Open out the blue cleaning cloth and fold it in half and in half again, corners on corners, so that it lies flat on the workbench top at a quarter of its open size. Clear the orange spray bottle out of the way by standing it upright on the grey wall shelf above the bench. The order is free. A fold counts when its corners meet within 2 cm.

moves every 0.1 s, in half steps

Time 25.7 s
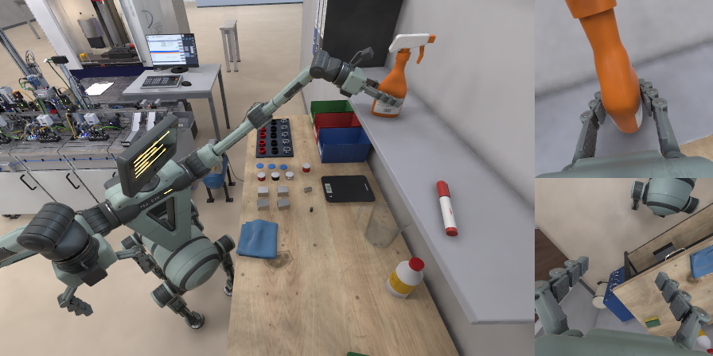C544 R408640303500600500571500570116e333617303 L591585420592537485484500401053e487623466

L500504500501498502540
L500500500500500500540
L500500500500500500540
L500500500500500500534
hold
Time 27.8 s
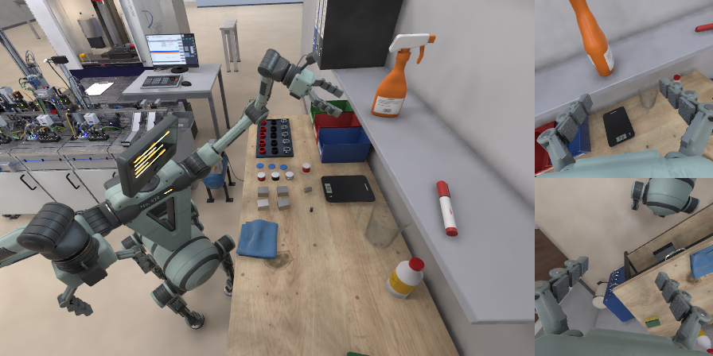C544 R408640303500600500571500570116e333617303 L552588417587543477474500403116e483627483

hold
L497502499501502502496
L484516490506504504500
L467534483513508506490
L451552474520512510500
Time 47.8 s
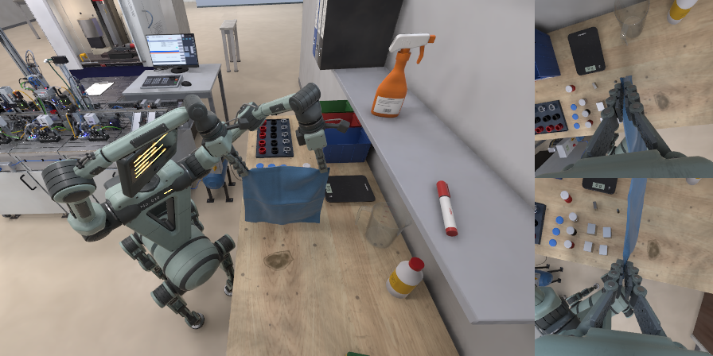C544 R475625388537592510502510401003e379596349 L538625389530595507501507400003e481612446

hold
hold
hold
hold
hold
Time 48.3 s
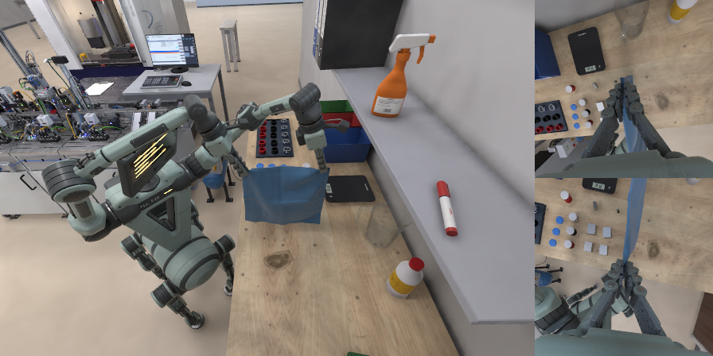C544 R475625388537592510502510401003e379596349 L538625389530595507501507400003e481612446

hold
hold
hold
hold
hold
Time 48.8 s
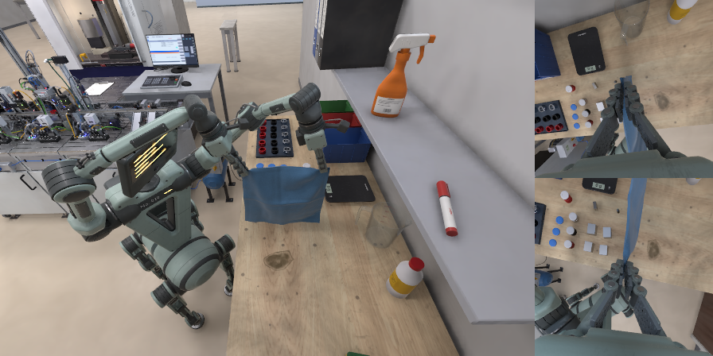C544 R475625388537592510502510401003e379596349 L538625389530595507501507400003e481612446

hold
hold
hold
R499502503 L501502502
R498514513 L499516511503500497500
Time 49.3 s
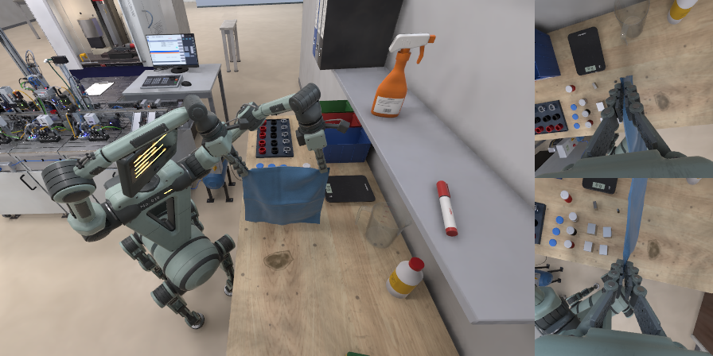C544 R475626388537592510502510401003e379596348 L538626389531595507501507400003e481612446

R498530520501500497500 L499534515505500496500
R499544504 L499548496503498497500
R499554477 L500554468
R498560450503500501500 L500560443502500499500
R499562433503500503500 L501564432
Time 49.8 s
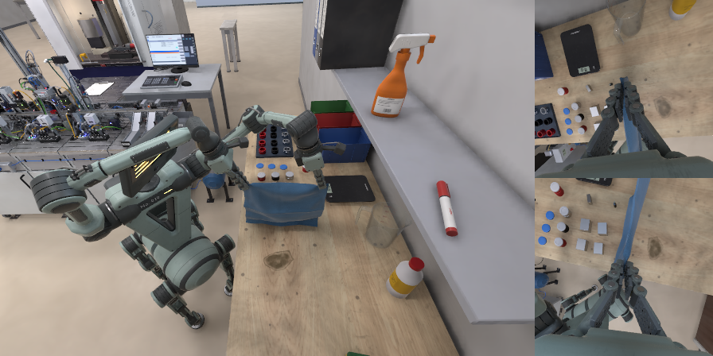C544 R475640383537592511502511401003e376598341 L537640382533594510502510401003e484616448

R499568427504498505500e490522444 L500568429499500503500
R501572426506498504500 L499572427
R501574426506500504500 L501574426
R500574424504500507500 L501574426496502501500e507520451
R501572426504498507500 L500572429
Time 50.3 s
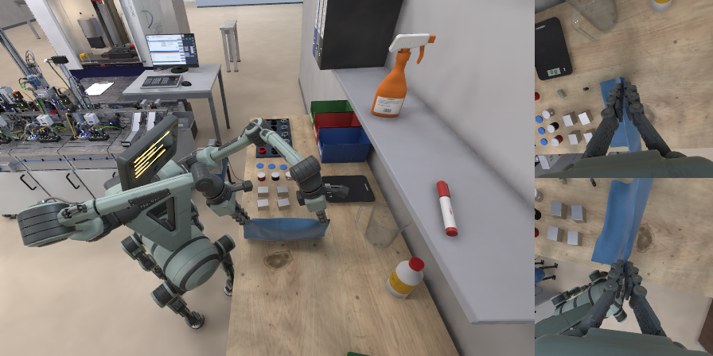C544 R475661362532593515502516401003e375606325 L538661362531595508501508400003e487622435

R501572426506498504500 L500572429497500503500
R500574424506498506500 L501572426496500501500
R500574424506498506500 L501574426
R501572426508498506500 L500574429497502497500
R501572426509500508500e507546464 L499572427495502497500
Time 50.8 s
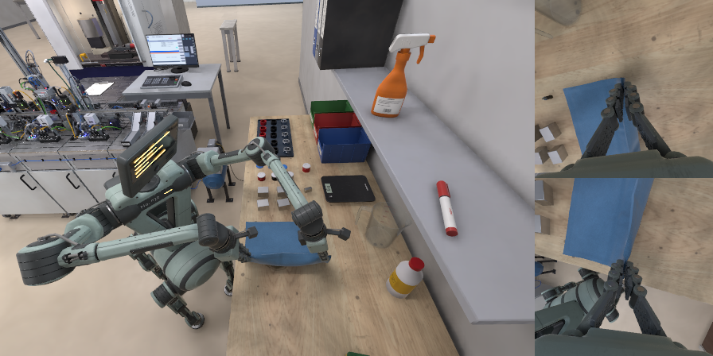C544 R475681341527594523503523403003e375619311 L538681341531595506501506400003e488631418

R501572426507500508500 L499570427494500496500
R501570426507498508500 L500570429
R501566432506498506500 L499564435497502497500
R501558441 L500556443
R500546456 L500544456
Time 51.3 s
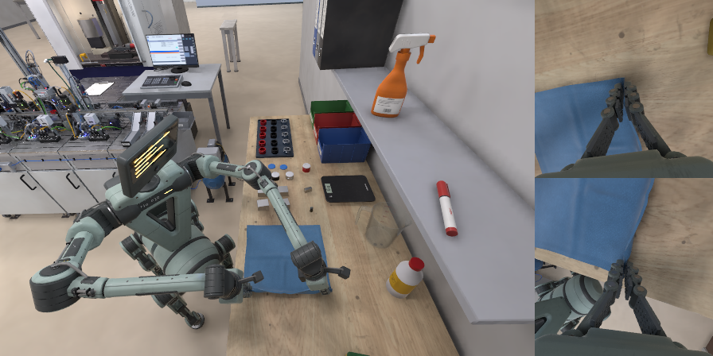C544 R475699323521594528503528404003e378633303 L537699324532595504500504400003e484643401

R499534466500500500500 L499532466
R500518481 L500516481
hold
L500500500
hold
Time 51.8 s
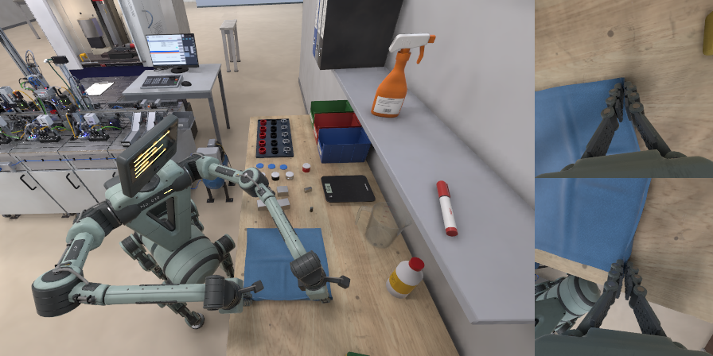C544 R475703319521594527503527404003e378636302 L537702320533594503500503400003e482647395

hold
hold
R500500500500500500523 L500500500500500500523
hold
hold
hold
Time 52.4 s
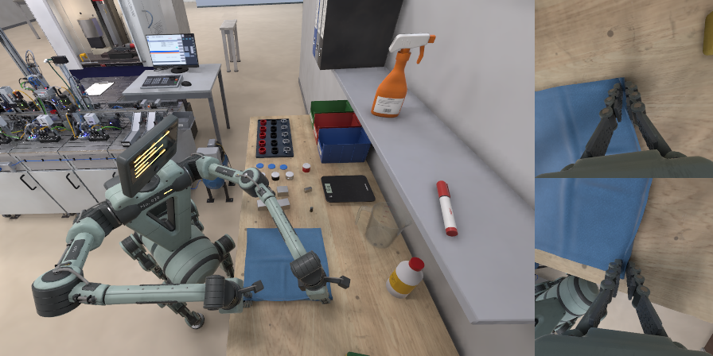C544 R475703319521594527503527404011e378636302 L537702320533594503500503400007e482647395

hold
hold
hold
hold
R499490498498500501500 L499488498
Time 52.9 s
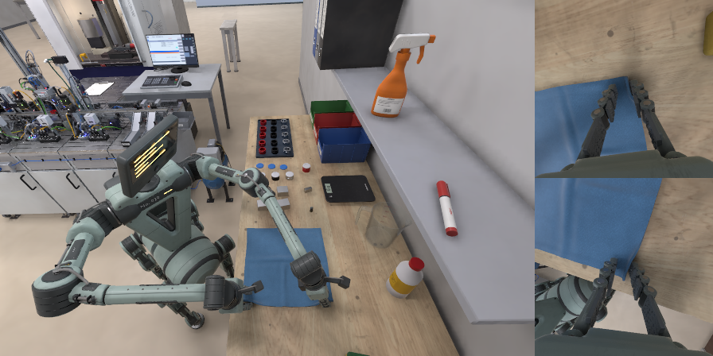C544 R475702319521594527503527404026e378636302 L537702320533594503500503400026e482647395

R500468494494500502500 L499468496497500499500
R499448504491500505500 L499450504494500500500
R499436528485500507500 L502438527495500504500
R501440540485500507500e514448542 L502442537496500508500
R502458537489500506500 L502458537499500509500
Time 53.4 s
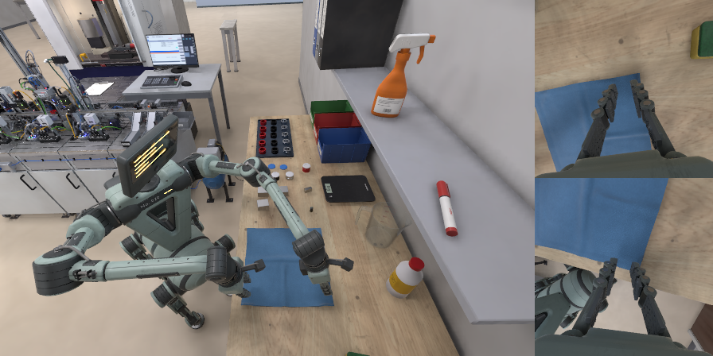C544 R475689324517597518502518402026e380626308 L537689324531595500500500400026e483640401

R502478525 L502478525
R501494510498500501500 L501492508501500504500
R499500503
L500502500
R500500500
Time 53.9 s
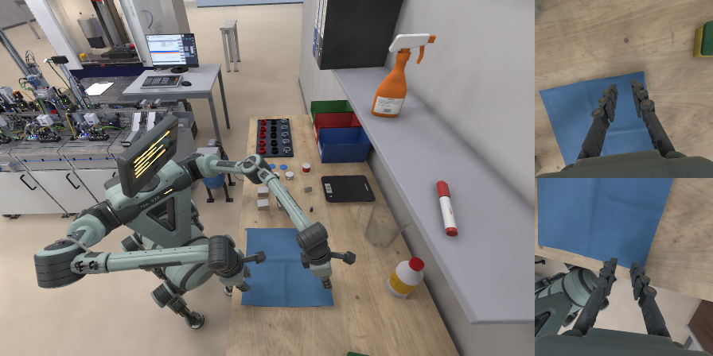C544 R475686327516598515501515401026e381624311 L538686327527596500500500400026e484639403

hold
R501500504 L501500504
R501502521499500503500 L501502521501500502500
R502502544497502503500 L503502541500500506500
R502502571493502504500 L505504566499500509500
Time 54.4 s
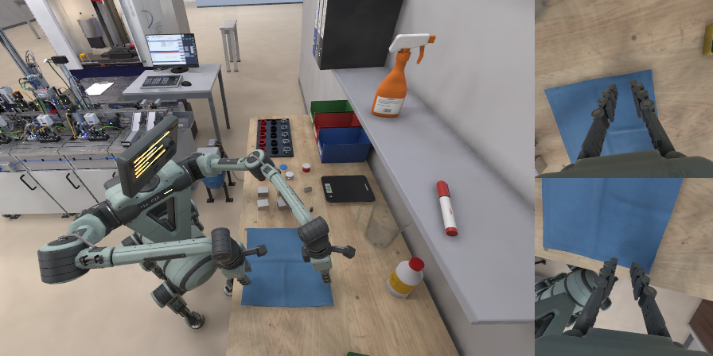C544 R476687334514598514500514401026e382622313 L538687334525597500500500400026e487638409

R501504586491500505500 L504504583500500513500e533484588
R502506594492500507500 L506504593501502515500
R502506594492502507500 L506506593501502515500
R502506594492502507500 L506508593501500515500
R502506594491502505500 L506506593503500514500
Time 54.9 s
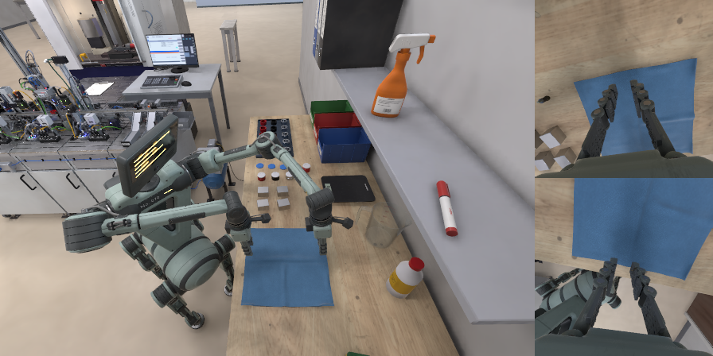C544 R476688360508600505498505400026e391616327 L539689359513599499499499400026e495636434

R502508594494502506500e535484566 L505508591503502514500
R501512592494500506500 L505512591501502515500
R502522590496500508500 L506522587500500513500
R502530582498500507500 L503532579501500510500
R502530563500500506500 L501530559503500508500
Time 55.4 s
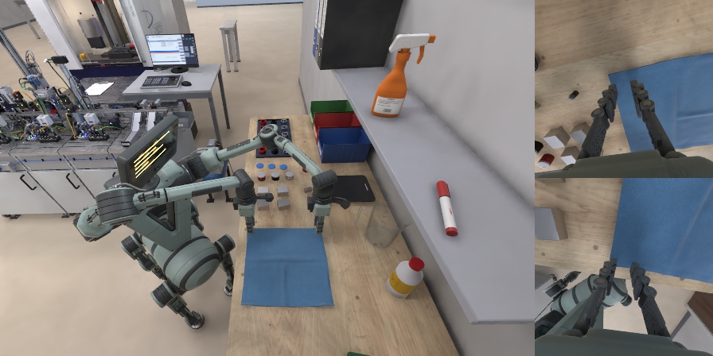C544 R476694384501600499498499400026e401615344 L540695383502600499498499400026e498641456

R501522542502500506500 L501520540502500506500
R500512519 L500510519
hold
R500500500
hold
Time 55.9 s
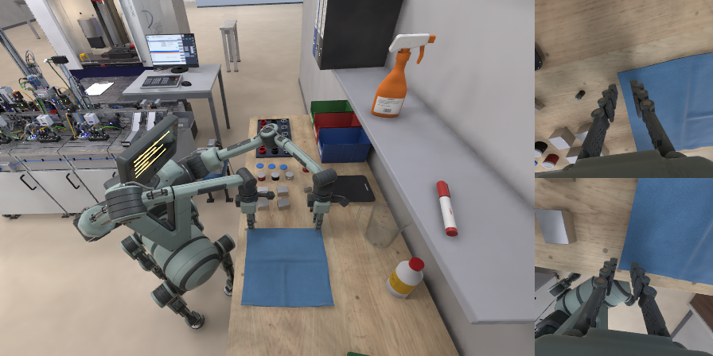C544 R476696388499600500498500400026e404617348 L540696386501600500498500400026e498643460

R500502500 L500502500
R499516498 L502516499
R501530496499500498500 L502530499501500502500
R501536497 L502536499
R499532498 L500534500e501504502
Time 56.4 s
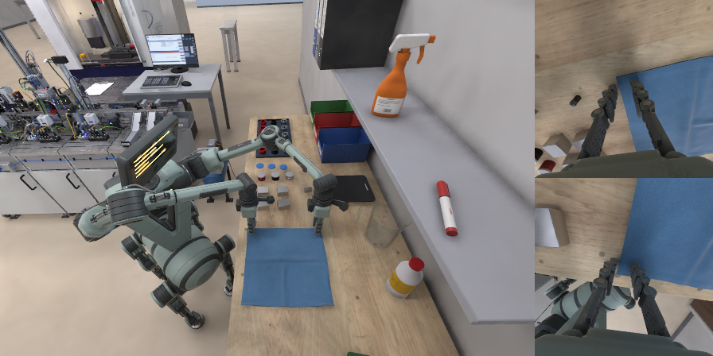C544 R476702388500600500498500400026e405618347 L541702386500600500498500400026e499645460

R499520498 L500520500
hold
R500508500500498500490 L500506500500500500490
R501508502500498500490 L500506500500500500490
R501506502501500502490 L500506500501500502490
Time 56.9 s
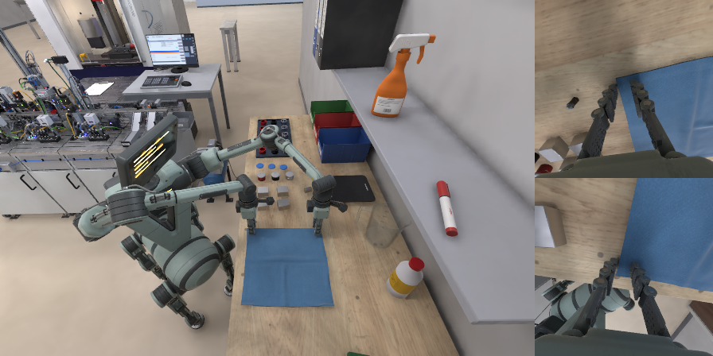C544 R476703387501600499498499400026e405619347 L540704386500600499498499400025e499645460

hold
L501506502503500501490
R499506503502500499490 L501504502502500499492
R499506503502500499492 L501504502502500499493
R499506503500500500492 L501504502
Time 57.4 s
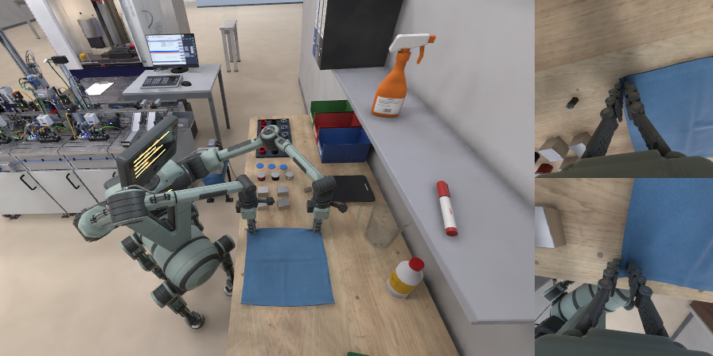C544 R476703387501600500498500400017e405619347 L540704386500600500498500400005e499645460

R499506503501500502492
hold
R501506502502500499495
hold
hold
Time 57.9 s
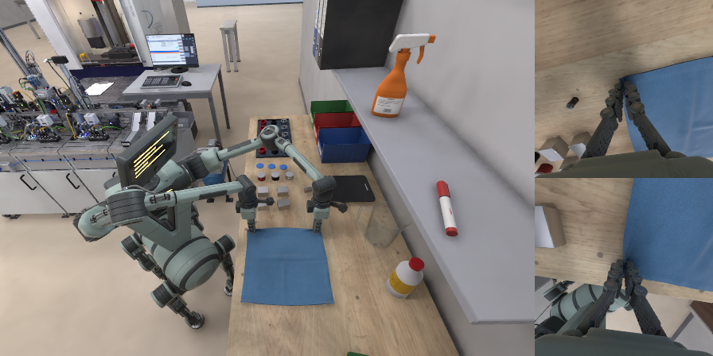C544 R476704387501600500498500400004e405619347 L540704386500600500498500400005e499645460

R501504502501500502500
hold
hold
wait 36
R501484489499498498500 L500482487499500498500
R500460475501498497500 L499460473501500496500
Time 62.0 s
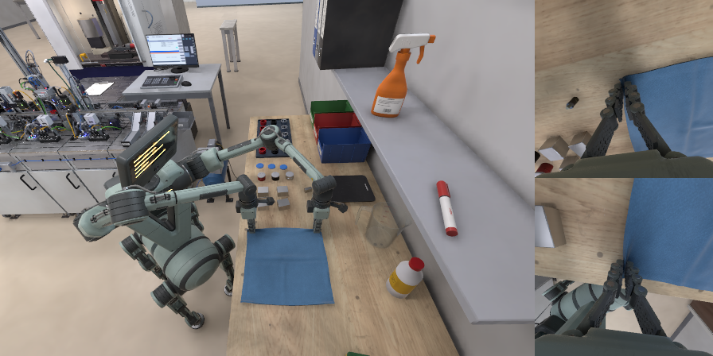C544 R476703387501600499498499400004e405618346 L541703385501600500498500400005e499644459

R498440461503500495500 L497440459500500494500
R496430451502500493500e461472471 L496430451501500489500
R496434436506500492500e455476460 L494434439502500487500
R496442423510500491500 L494442424503500484500
R496454411511500490500 L493454410504500482500
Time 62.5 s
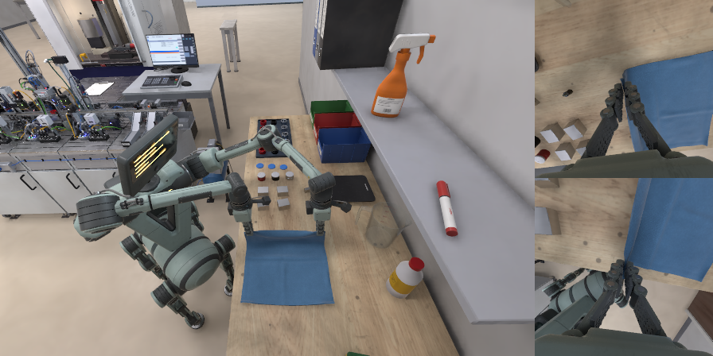C544 R476687373507600503498503400004e393612335 L540687372509600501498501400005e496636444

R496466404514500491500 L493466403504500482500
R497488402516500491500 L493488401504500482500
R498508399515500489500 L494508401504500482500
R496532404516498491500 L496532404505500484500
R496548411515498493500 L496548411504500486500
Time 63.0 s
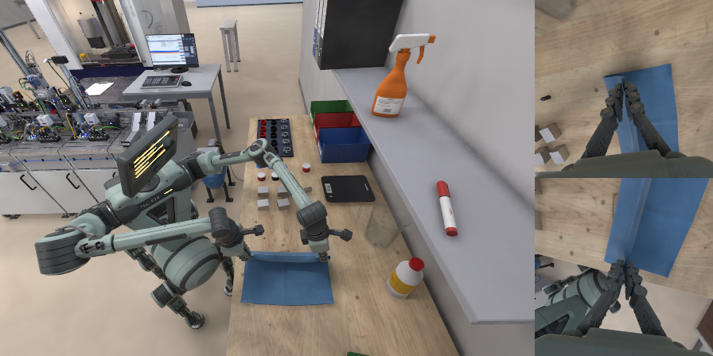C544 R475683346517597517500517402004e381620314 L538682345525597506499507400005e489634416

R500556422511500494500e478542453 L496558423503500489500
R499556435505502496500 L498558435501500491500
R499548452 L499550452
R499538465500500500500 L499540465
R498520482 L501522483
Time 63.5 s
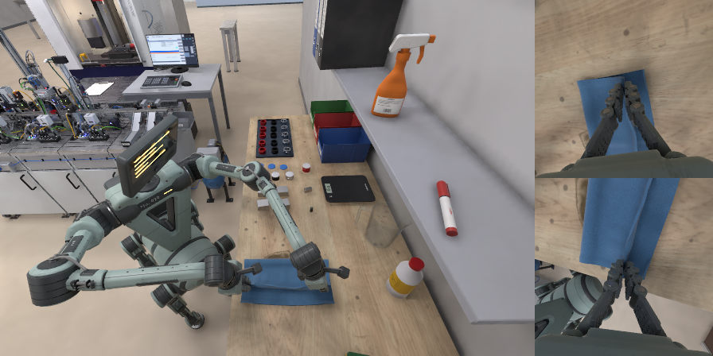C544 R474698327520595524501525403004e377630305 L537698326532594509500509400005e483644398

R498506494 L501508496
hold
R501500502
hold
R500500500
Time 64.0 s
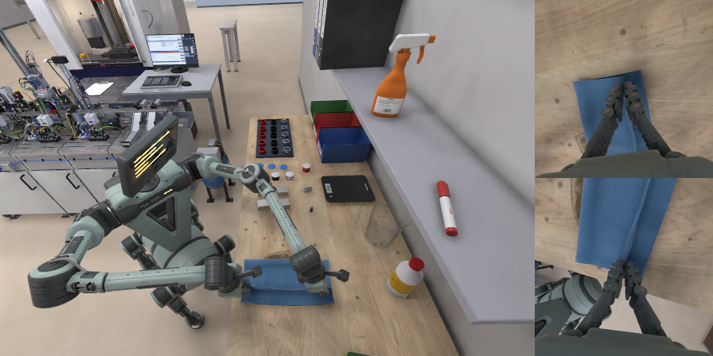C544 R474699327520595524501524403004e377631304 L537699325532594508500509400005e483644398

hold
R499504492 L499504492
R499510484 L501510483
R499514477 L500514481
R499514479 L501514483502502499500
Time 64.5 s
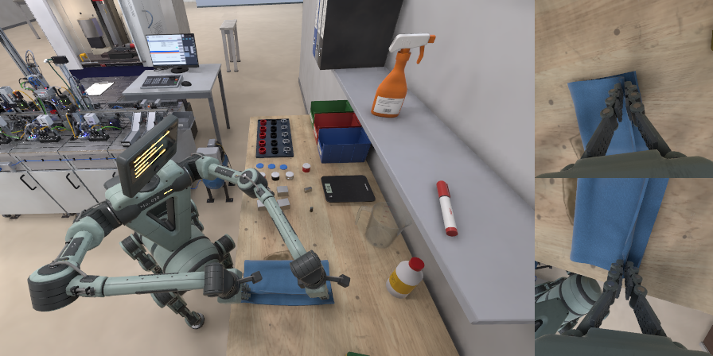C544 R474701323520595524501524403004e377632303 L537701322532594509500509400005e481647394

R499508490 L501508489
hold
R500500500
hold
R500500500500500500522 L500500500500500500521
hold
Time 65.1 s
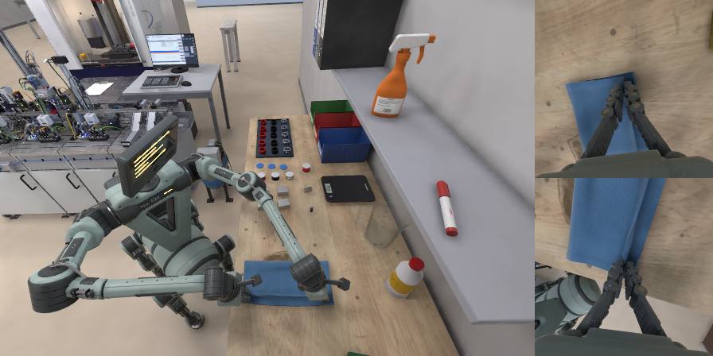C544 R474702322520595524501524403004e377633303 L537701321532594509499510400005e479648392

hold
hold
hold
hold
R500498500 L500498500
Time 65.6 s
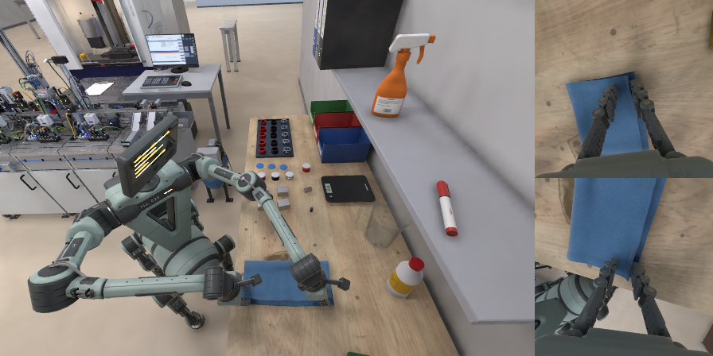C544 R474701322520595524501524403026e377633303 L537701321532594509499510400026e479648392

R501480496498500501500 L501478497496502499500
R498458488494496500503 L501454496491508499500
R479444482487478498500 L503452503493526504500
R457440472480460498506 L504466511499548511504
R445444468476446497500 L506480517502560512500
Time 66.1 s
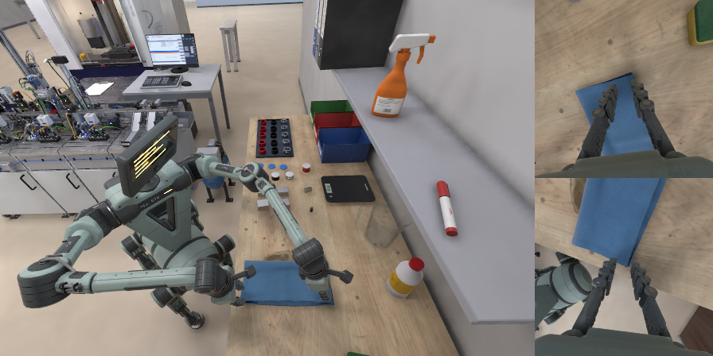C544 R469690318518597518517515403032e373628304 L538692322530595499479506402026e483643399

R436452466474438498504e453474497 L506488517500564513506
R432456466475434502500 L506492517499566511500
R432456466476432504504 L506492517499566509508
R430458468480432504500 L506492519496566508500e522500541
R431462470482430504504 L504492520494566506500
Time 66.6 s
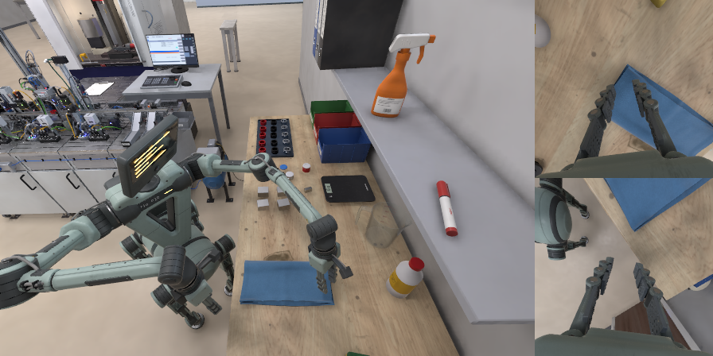C544 R451677309511599505572495430041e359624301 L539690327515597483425500434034e490643412

R433466470485426505500 L506492517492564503500
R434470471488426508504e456504489 L505494515492562501500
R434476473492424507500e456506489 L504494513491552499500
R437478475494424506504e456512487 L502496512491536499503
R437478475496424506500e458514489 L502498506496520499500
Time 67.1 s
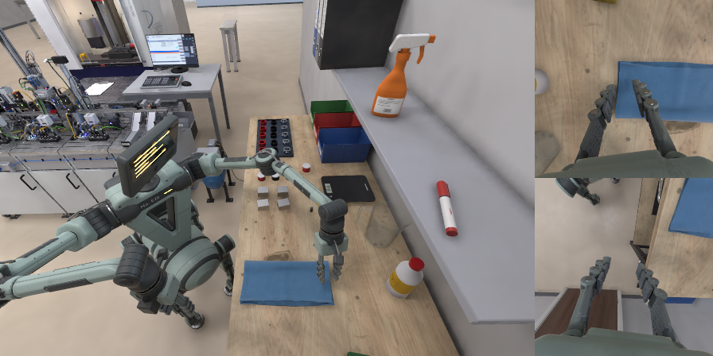C544 R432669301506600500600494495053e345626298 L540688331503595470402497480034e495645421

R437480476498424507505e461516490 L501500502
R437480476498426507500e461516492
R440480478498428507500e464516493
R452484482497442505500e473512494
R466490486499460504500e482508496
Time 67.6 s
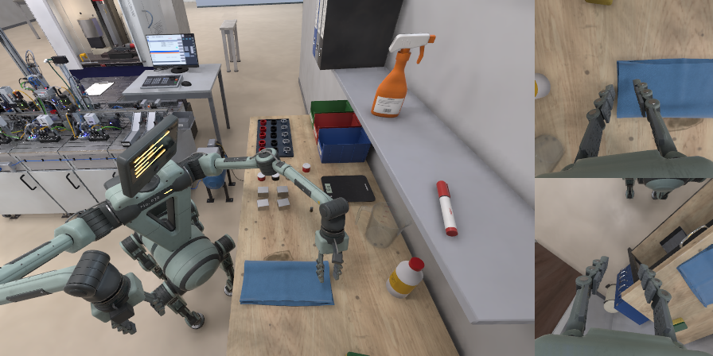C544 R416663295502600500581499559058e335630295 L540687331502595470401497483037e495645421

R483496493501478504500
R495500497501492502500
hold
R500500500
L502502499
L506516500498508507500
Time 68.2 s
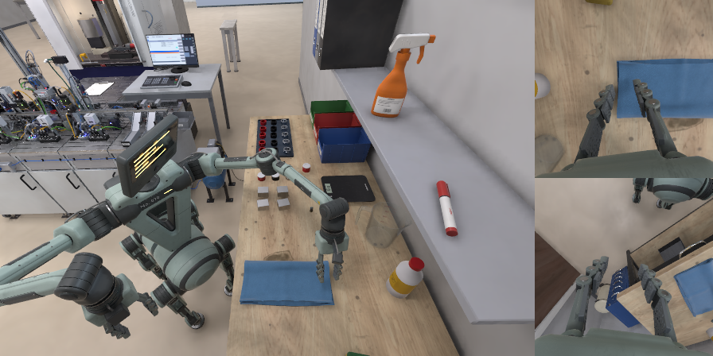C544 R414663294500600500574499567058e333630295 L540688331502595470401497483037e495645421

L510534499497516511500
L515552499496518514500
L516560497497518516500
L510554499499512511500
L502542499502506506500
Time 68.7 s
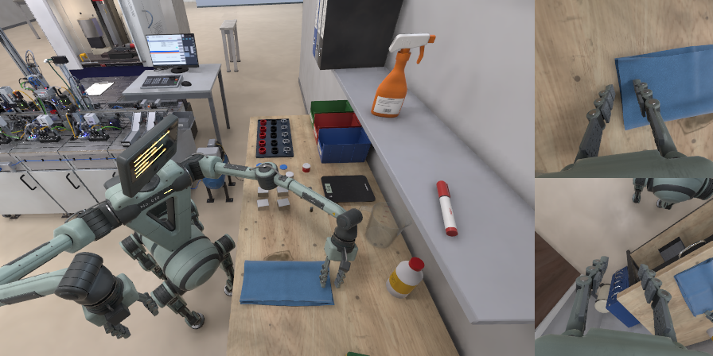C544 R414663294500600500574500567058e334630295 L544700331486594469401485498037e494655411

L502522499501502502500
hold
hold
L499508498500500500463
hold
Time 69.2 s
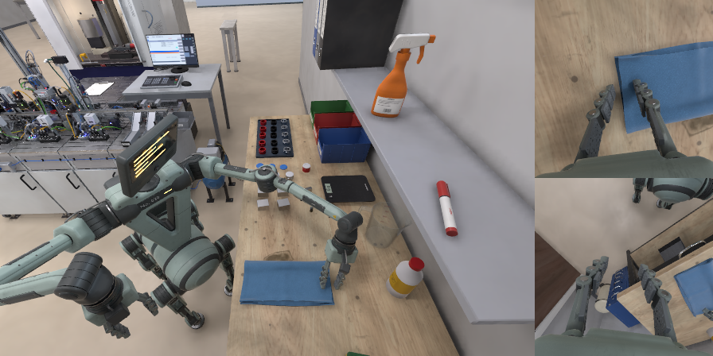C544 R414663294500600500574500567058e334630295 L544703331485594469401484499037e494656410

hold
hold
hold
L497508499
hold
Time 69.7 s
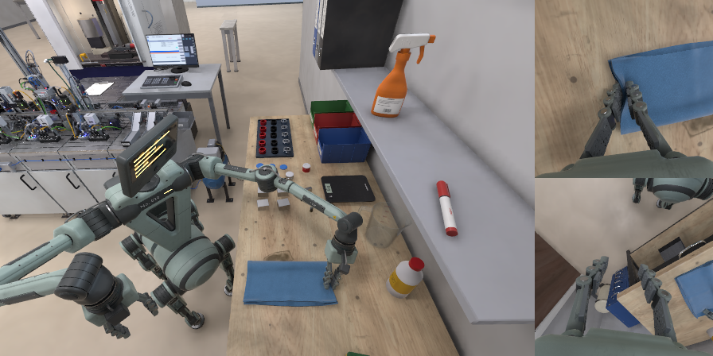C544 R414663294500600500574500567058e334630295 L544703331484594469401483499006e494657410

hold
hold
L502504499502500499500
hold
hold
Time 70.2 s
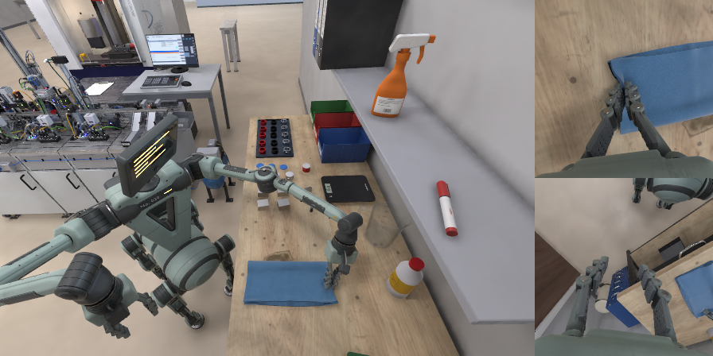C544 R414663294500600500574500567058e334630295 L544703331484594469401483500005e493657409

L490484501501500496500
L475464500501500491500
L461446502499500485500
L450438502499500484500
L440440503500500481500
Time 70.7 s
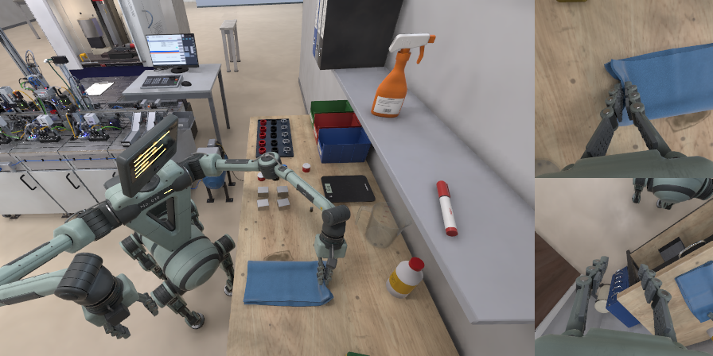C544 R414663294500600500574499567058e334630295 L537695331493595469400492499004e497649422

L432446504499500479500
L421452503501500477500
L413460504502502474500
L408474503501502472500e486452528
L406486504501502470500
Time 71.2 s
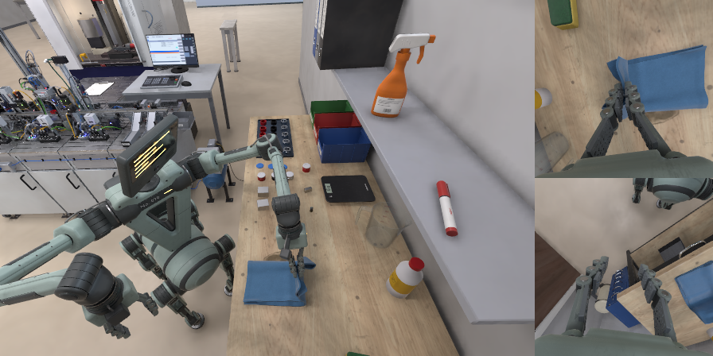C544 R414663294500600500574500567058e334630295 L513681332517594469402518500004e495636434

L406504504501502472500
L408522503502502474500
L412534502502502474500
L417542502503502476500
L429546502502500480500
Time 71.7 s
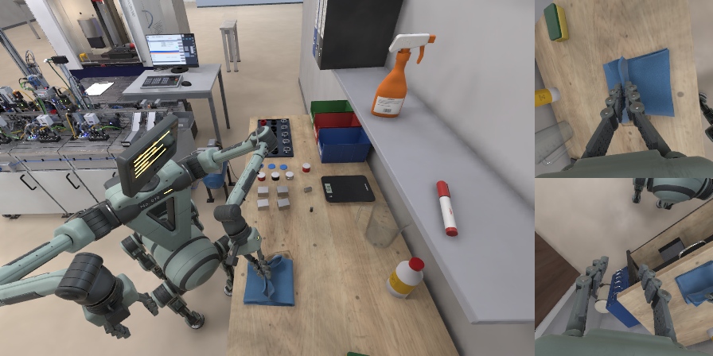C544 R414663294500600500574500567058e334630295 L490686333539587470409541501004e491628431

L442550502502500487500
L456546502502502493500
L469534502503502495500e490496476
L484518501
hold
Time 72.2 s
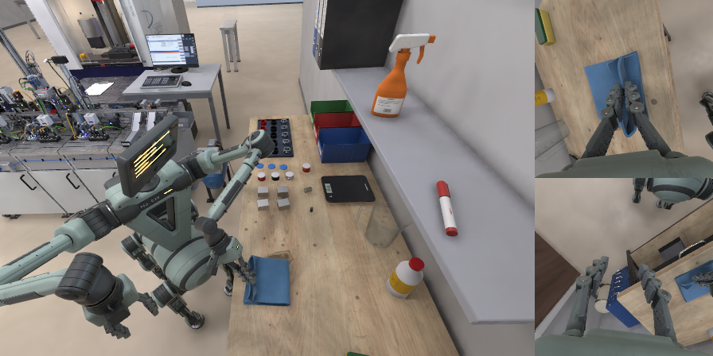C544 R414663294500600500574500567058e334630295 L477697333547583471414550503004e488627424

L500500500
L500500500
L500500500499500498500
hold
L496502499498500494500
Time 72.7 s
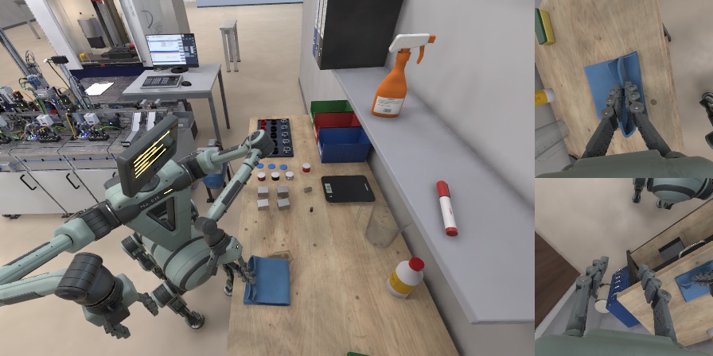C544 R414663294500600500574500567058e334630295 L477698333547583471414550502004e488627424

L491506499499500490500
L487508500500498487500
L489508499500498487500
L490510501499498490500
L490508501499498490500
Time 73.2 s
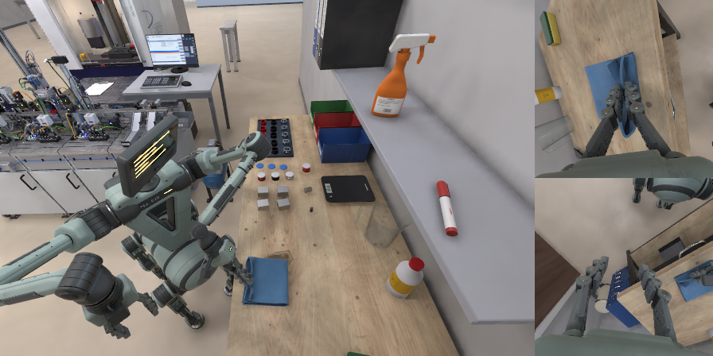C544 R414663294500600500574500567058e334630295 L474700333556578470419558501004e485626419

L494506500499500492500
hold
L500500500
hold
L500500500500500500514
hold
